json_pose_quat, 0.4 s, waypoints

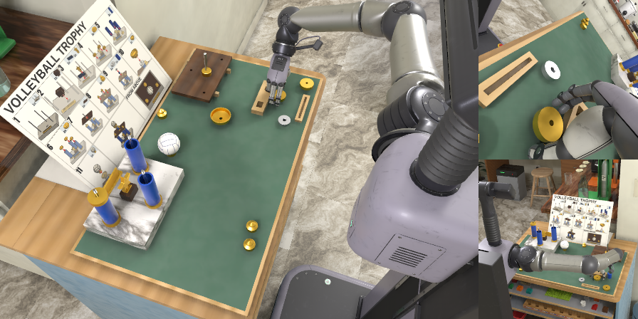R 372 -415 27, 0 0 -100, 3 100 0, 54, tips 12 5 105, 20 72 106, 5 72 105, -8 34 55. Base. Camera 207 372 866, 19 -53 -83, -94 -33 -1
{"arm": {"position": [0.372, -0.415, 0.027], "rotation": [0.001, 0.013, 1.000, 0.000], "gripper": 0.054, "thumb": [0.012, 0.005, 0.105], "index": [0.020, 0.072, 0.106], "middle": [0.005, 0.072, 0.105], "ring": [-0.008, 0.034, 0.055]}, "base": [0.000, 0.000, 0.000]}

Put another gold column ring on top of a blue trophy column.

{"arm": {"position": [0.372, -0.411, 0.027], "gripper": 0.040, "thumb": [0.012, 0.012, 0.105], "index": [0.020, 0.066, 0.106], "middle": [0.005, 0.063, 0.105]}}
